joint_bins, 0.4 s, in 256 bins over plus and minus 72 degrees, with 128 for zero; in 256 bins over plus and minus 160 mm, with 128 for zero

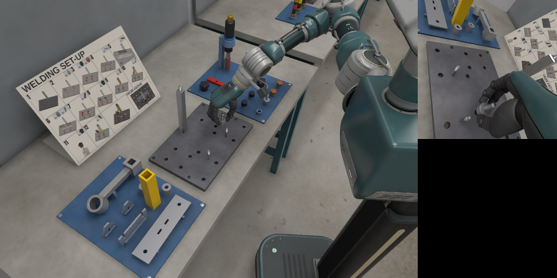R joints 102 97 -120 134 58 -44 29, 389 -280 95, 0 0 -100, 94 33 0, 16, tips 16 31 124, 24 62 125, 6 62 125, -10 43 56, -22 41 51. Torso joints 685. Base. Camera 399 471 860, 3 -65 -76, -100 -6 1

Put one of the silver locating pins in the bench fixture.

121 92 130 116 112 128 164 3 128 128 128 128 128 128 128 128 128 128 128 128 128 128 128 128 128 128 128
